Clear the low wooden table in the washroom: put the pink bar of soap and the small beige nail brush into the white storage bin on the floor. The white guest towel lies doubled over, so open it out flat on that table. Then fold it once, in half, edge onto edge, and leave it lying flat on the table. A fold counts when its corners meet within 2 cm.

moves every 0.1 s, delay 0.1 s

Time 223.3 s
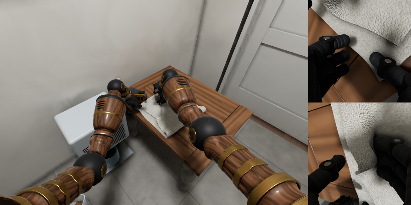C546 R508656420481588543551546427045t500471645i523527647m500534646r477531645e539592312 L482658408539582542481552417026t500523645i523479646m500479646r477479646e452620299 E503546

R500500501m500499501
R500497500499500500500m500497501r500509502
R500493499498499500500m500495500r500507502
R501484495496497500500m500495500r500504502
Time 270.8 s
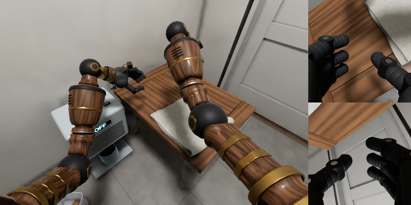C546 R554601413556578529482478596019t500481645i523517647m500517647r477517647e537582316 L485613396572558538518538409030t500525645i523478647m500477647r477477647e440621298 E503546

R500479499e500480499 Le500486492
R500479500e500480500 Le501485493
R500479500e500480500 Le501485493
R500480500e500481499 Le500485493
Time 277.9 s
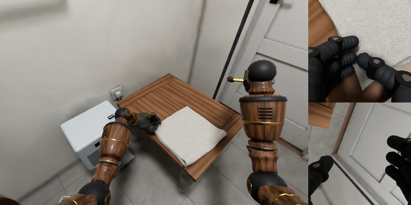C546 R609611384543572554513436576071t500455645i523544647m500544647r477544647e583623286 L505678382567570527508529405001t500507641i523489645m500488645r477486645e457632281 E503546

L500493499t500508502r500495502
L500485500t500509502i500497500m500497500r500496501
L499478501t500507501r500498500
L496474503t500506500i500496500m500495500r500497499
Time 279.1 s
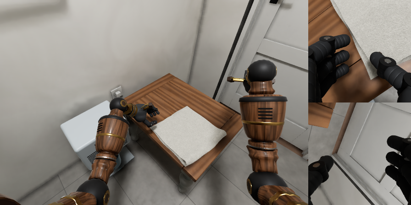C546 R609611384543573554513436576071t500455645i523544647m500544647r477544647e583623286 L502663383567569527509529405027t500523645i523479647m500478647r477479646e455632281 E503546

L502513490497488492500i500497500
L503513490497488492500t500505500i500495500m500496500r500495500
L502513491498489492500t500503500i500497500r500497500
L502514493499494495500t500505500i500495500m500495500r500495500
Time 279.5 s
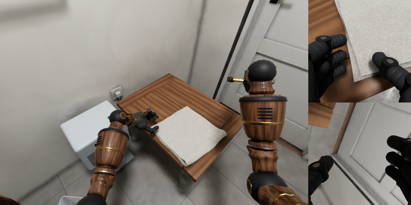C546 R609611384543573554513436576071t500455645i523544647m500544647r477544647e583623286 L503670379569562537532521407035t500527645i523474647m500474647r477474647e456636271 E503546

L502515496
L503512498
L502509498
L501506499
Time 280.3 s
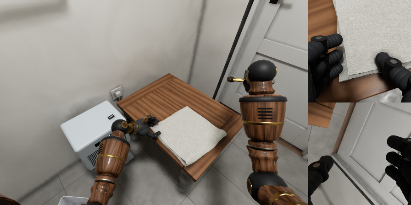C546 R609611384543572554513436576071t500455645i523544647m500544647r477544647e583623286 L504677377570559541537519409044t500531645i523469647m500469647r477469647e456637267 E503546

L500502499502500502500t500499499
L499502500502501503500t500495499i500503500m500503500r500502500
L498502501502501502500t500489498i500505499m500505499r500505499
L498502501502501501500t500480494i500510498m500510498r500510498
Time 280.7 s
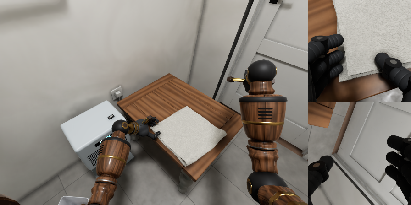C546 R609611384543572554513436576071t500455645i523544647m500544647r477544647e583623286 L504677377568560542536522409041t500530644i523471646m500471646r477470647e457637267 E503546

L498502501502502501500t500472489i500515496m500515496r500515496
L499501501502502502500i500513497m500514497r500515497
L499501501501502502500t500486495i500509498
L499501501501502501500t500517508i500493503m500493503r500497502
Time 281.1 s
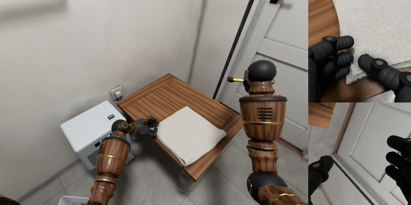C546 R609611384543572554513436576071t500455645i523544647m500544647r477544647e583623286 L504677377568560542534526409002t500505636i523485643m500486643r477482644e456637267 E503546

L498502501502502501500t500519510i500493504m500492504r500495504
L498502501502502501500r500494504
L499502501503503502500t500507503i500500501m500500501r500498502
L499502501503503502500t500499500i500501500
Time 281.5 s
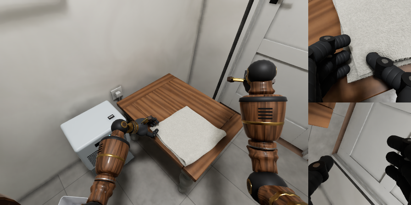C546 R609611384543572554513436576071t500455645i523544647m500544647r477544647e583623286 L503677378569559542531529409021t500518644i523479646m500480647r477480646e456637268 E503546

L499502501503503502500t500494499i500504499m500504499r500502499
L499502501503503502500t500488496i500506498m500507498r500505498
L499502501504503502500t500482493i500510497m500510497r500509497
L499501501504503503500t500480490i500511496m500512496r500512496
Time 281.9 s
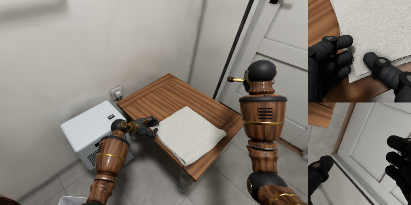C546 R609611384543572554513436576071t500455645i523544647m500544647r477544647e583623286 L503678378569559542525535410010t500512642i523484645m500484646r477482646e455637268 E503546

L499501501503503502500t500486493r500510497
L499501500501502501500t500513506i500496503m500495503r500499502
hold
Lm500496502r500495504
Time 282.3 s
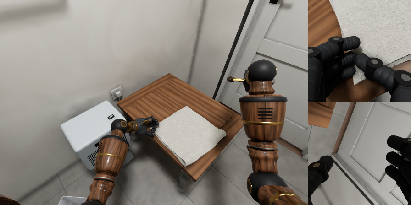C546 R609611384543572554513436576071t500455645i523544647m500544647r477544647e583623286 L503678379569559542522539410000t500502638i523491643m500488645r477488644e455637269 E503546

Lr500495503
Lt500506502
hold
Lt500506502
L500496500t500506502
L500489500t500508502i500498500m500498500r500495501
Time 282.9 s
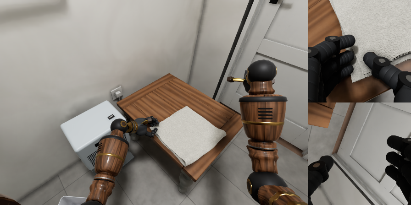C546 R609611384543572554513436576071t500455645i523544647m500544647r477544647e583623286 L502678379569559542522539410012t500514644i523485647m500485647r477485647e455637269 E503546

L499481502t500509502i500497500m500497500r500496500
L497473504t500503500m500498500r500499499
L492470507t500503500i500495500m500496500r500498499
L487472509t500501499
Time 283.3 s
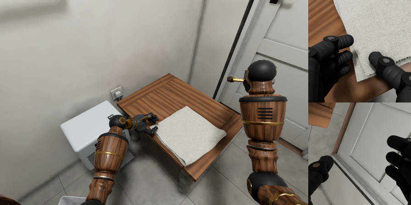C546 R609611384543573554513436576071t500455645i523544647m500544647r477544647e583623286 L502670379569559542522538410022t500522646i523483647m500482647r477481648e455637269 E503546

L490482507i500497500m500497500
hold
L500499500
hold
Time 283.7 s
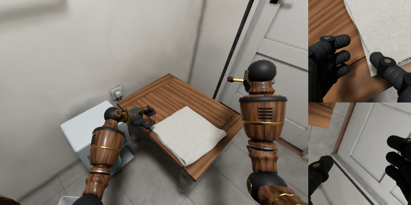C546 R609611384543572554513436576071t500455645i523544647m500544647r477544647e583623286 L498662382569560542521538410026t500523645i523479647m500480647r477479647e452636272 E503546

hold
R500499500
R500496500e500497500 Le500497499
R500493499e500493499 L500500500e500493499
R500491499e500491499 Le499490499
R500489500e500489499 L500501499e499489499
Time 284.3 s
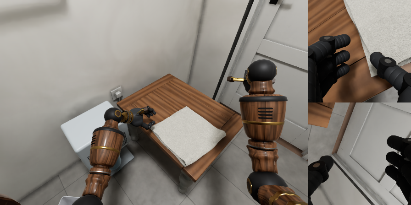C546 R609611384543572554513436576071t500455645i523544647m500544647r477544647e583623286 L498664382569559542521538410026t500523645i523479647m500479647r477479647e452636272 E503546

R500486500e500486500 Le499487499
R500484500e500484500 Le499484499
R500482500e500483500 Le499483500
R500481500e500482500 Le499481500
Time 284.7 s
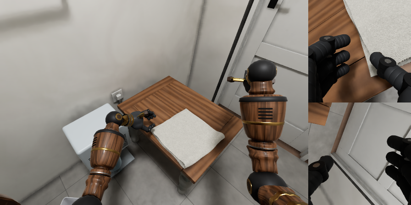C546 R609611384543573554513436576071t500455645i523544647m500544647r477544647e583622286 L498669382569559542521538410026t500523645i523479647m500479647r477479647e452635272 E503546

R500480500e500480500 Le499480501
R500479499e500480500 Le499479501
R500478499e500480500 Le499479502
R500478500e500480500 Le499479502
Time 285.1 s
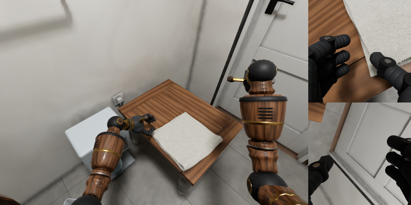C546 R609611384543573554513436576071t500455645i523544647m500544647r477544647e583623286 L498678382569559542521538410026t500523645i523479647m500479647r477479647e451636272 E503546

R500479500e500480500 Le499479503
R500480500e500480500 Le499479503
R500481500e499481499 Le499478504
R500482500e499481499 Le499478505
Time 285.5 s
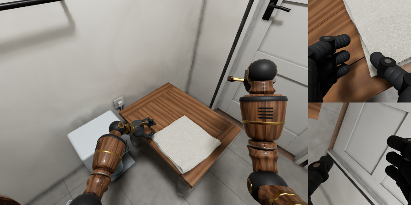C546 R609610384543572554513436576071t500455645i523544647m500544647r477544647e583621286 L498686382569559542521538410026t500523645i523479647m500479647r477479647e451635274 E503546

R500484499e499483499 L500499500e499480505
R500486499e500486499 Le500483504
R500488500e500488500 L500499500e500487504
R500490500e500491500 Le500489503
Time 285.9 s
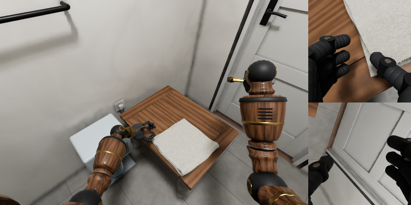C546 R609611383543573554513436576071t500455645i523544647m500544647r477544647e583623286 L498695382569559542521538410026t500523645i523479647m500479647r477479647e451635276 E503546

R500492500e500493500
R500495500
hold
hold
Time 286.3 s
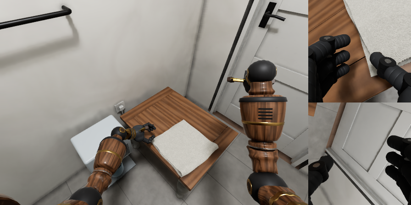C546 R609611384543572554513436576071t500455645i523544647m500544647r477544647e583623286 L498698382569559542521538410026t500523645i523479647m500479647r477479647e450634277 E503546

hold
L502503498496496502500t500502500i500497500m500497500r500497500
L505508496491493503500t500503500i500496500m500496500r500496500
L507510495489491504500t500505500i500495500m500495500r500495500
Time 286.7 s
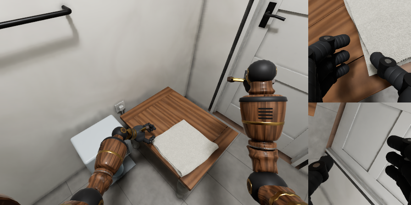C546 R609611384543572554513436576071t500455645i523544647m500544647r477544647e583623286 L499699381566562542524535409028t500524645i523478647m500478647r477478647e451634277 E503546

L506510496489491504500t500503500i500497500
L506510496489491504500t500505500i500495500m500495500r500495500
L506510496489491504500i500497500m500497500
L506509496489492504500t500506500i500494500m500494500r500494500
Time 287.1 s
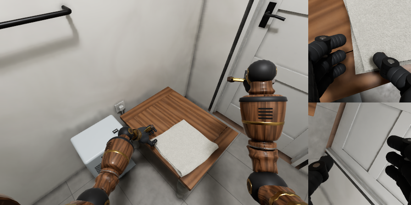C546 R609611384543572554513436576071t500455645i523544647m500544647r477544647e583623286 L501704379557573539535521409038t500528645i523473647m500473647r477473647e456634277 E503546

L505510496489492504500t500503500i500497500m500497500r500497500
L505512496493495502500t500505500i500495500m500495500r500495500
L503514497t500504500
L501512498
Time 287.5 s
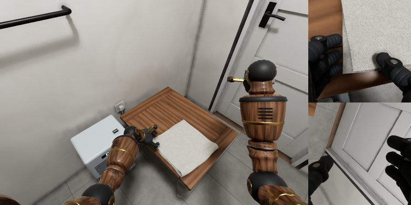C546 R609611384543573554513436576071t500455645i523544647m500544647r477544647e583623286 L503710378550579534543511410047t500533645i523468647m500468647r477468647e460632279 E503546

L500508499
L500505500
L500504500
hold
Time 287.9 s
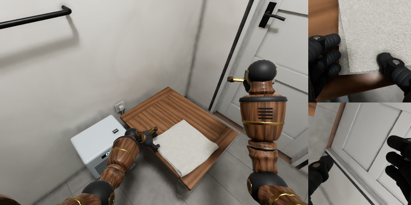C546 R609611384543572554513436576071t500455645i523544647m500544647r477544647e583623286 L503713378551579534543511410051t500535645i523467647m500467647r477467647e460631281 E503546

Lr500499500
Lt500501500
hold
Lt500499500i500501500m500501500r500500499
L499502500500501500500t500494499i500503499m500503499r500503499
L499502500501502501500t500488498i500507499m500507499r500506500
L498501501501502501500t500478494i500512498m500512498r500511499
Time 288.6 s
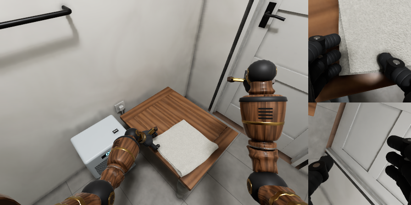C546 R609611384543572554513436576071t500455645i523544647m500544647r477544647e583623286 L503713378551579534542511410050t500535645i523467647m500467647r477468646e459631282 E503546

L498501501501503501500t500470489i500517496m500516496r500517497
L498501501502503501500t500474490i500515496m500515496r500517496
L499501501t500485495i500510498m500510498r500513497
L499501501501502500500t500497501i500504500m500505500r500508499
